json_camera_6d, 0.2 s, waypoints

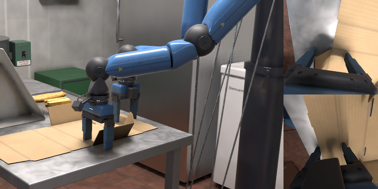R -62 80 1702, -6 97 22, -74 10 -67, 71. L -136 142 1449, -4 96 27, -68 -22 70, 93. Base. Camera 512, 4 -97 -25
{"right": {"position": [-0.062, 0.080, 1.702], "rotation": [0.674, 0.204, -0.710, -0.736, 0.104, -0.669], "gripper": 0.071}, "left": {"position": [-0.136, 0.142, 1.449], "rotation": [-0.735, 0.158, -0.660, -0.677, -0.223, 0.701], "gripper": 0.093}, "base": [0.000, 0.000, 0.000]}

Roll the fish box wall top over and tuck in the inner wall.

{"right": {"position": [-0.073, 0.085, 1.694], "rotation": [0.684, 0.203, -0.701, -0.725, 0.085, -0.683], "gripper": 0.070}, "left": {"position": [-0.134, 0.155, 1.453], "rotation": [-0.731, 0.179, -0.659, -0.683, -0.182, 0.708], "gripper": 0.094}, "base": [0.001, 0.000, 0.000]}
